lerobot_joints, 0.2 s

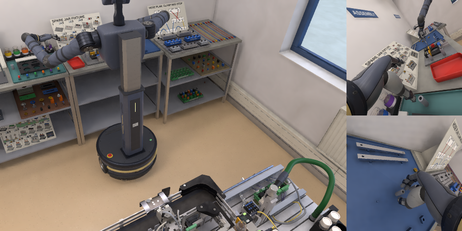R joints 88 55 -112 104 -136 76 -70, 554 -338 55, 1 0 -100, 70 -72 0, 28, tips 15 25 125, 24 68 125, 6 68 126, -10 40 66, -21 39 60. L joints 39 40 -6 63 102 -91 -76, 581 328 143, 15 -48 -86, -25 83 -50, 96, tips 15 12 123, 21 -106 124, 4 -106 125, -13 -107 122, -28 -104 102. Torso joints 728. Base. Camera -1597 701 1247, 61 -45 -65, -53 -84 8
{"right_j1.pos": 87.9, "right_j2.pos": 54.6, "right_j3.pos": -112.3, "right_j4.pos": 104.0, "right_j5.pos": -135.6, "right_j6.pos": 75.6, "right_j7.pos": -70.2, "right_grip.pos": 29, "right_thumb_x.pos": 14.8, "right_thumb_y.pos": 25.3, "right_thumb_z.pos": 124.7, "right_index_x.pos": 23.7, "right_index_y.pos": 68.2, "right_index_z.pos": 125.1, "right_middle_x.pos": 6.2, "right_middle_y.pos": 68.1, "right_middle_z.pos": 125.7, "right_ring_x.pos": -9.8, "right_ring_y.pos": 40.0, "right_ring_z.pos": 65.9, "right_little_x.pos": -20.9, "right_little_y.pos": 38.9, "right_little_z.pos": 59.7, "left_j1.pos": 38.7, "left_j2.pos": 39.6, "left_j3.pos": -5.9, "left_j4.pos": 63.3, "left_j5.pos": 102.0, "left_j6.pos": -91.4, "left_j7.pos": -75.6, "left_grip.pos": 100, "left_thumb_x.pos": 15.0, "left_thumb_y.pos": 12.0, "left_thumb_z.pos": 123.1, "left_index_x.pos": 21.1, "left_index_y.pos": -105.7, "left_index_z.pos": 124.2, "left_middle_x.pos": 4.0, "left_middle_y.pos": -106.2, "left_middle_z.pos": 125.3, "left_ring_x.pos": -12.5, "left_ring_y.pos": -106.9, "left_ring_z.pos": 121.5, "left_little_x.pos": -28.1, "left_little_y.pos": -104.4, "left_little_z.pos": 102.2, "t1.pos": 727.6, "forward.pos": 0.0, "left.pos": 0.0, "turn_left.pos": 0.0}

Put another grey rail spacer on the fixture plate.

{"right_j1.pos": 87.5, "right_j2.pos": 54.5, "right_j3.pos": -112.4, "right_j4.pos": 103.7, "right_j5.pos": -136.0, "right_j6.pos": 75.3, "right_j7.pos": -70.1, "right_grip.pos": 29, "right_thumb_x.pos": 15.0, "right_thumb_y.pos": 25.7, "right_thumb_z.pos": 124.1, "right_index_x.pos": 23.7, "right_index_y.pos": 68.1, "right_index_z.pos": 125.1, "right_middle_x.pos": 6.1, "right_middle_y.pos": 68.1, "right_middle_z.pos": 125.8, "right_ring_x.pos": -9.9, "right_ring_y.pos": 40.0, "right_ring_z.pos": 65.8, "right_little_x.pos": -20.7, "right_little_y.pos": 38.8, "right_little_z.pos": 59.7, "left_j1.pos": 38.6, "left_j2.pos": 39.6, "left_j3.pos": -5.9, "left_j4.pos": 63.4, "left_j5.pos": 102.0, "left_j6.pos": -91.4, "left_j7.pos": -75.6, "left_grip.pos": 100, "left_thumb_x.pos": 15.0, "left_thumb_y.pos": 12.0, "left_thumb_z.pos": 123.1, "left_index_x.pos": 21.1, "left_index_y.pos": -105.7, "left_index_z.pos": 124.2, "left_middle_x.pos": 4.0, "left_middle_y.pos": -106.2, "left_middle_z.pos": 125.3, "left_ring_x.pos": -12.6, "left_ring_y.pos": -106.9, "left_ring_z.pos": 121.5, "left_little_x.pos": -28.2, "left_little_y.pos": -104.4, "left_little_z.pos": 102.2, "t1.pos": 727.6, "forward.pos": 0.0, "left.pos": 0.0, "turn_left.pos": 0.0}
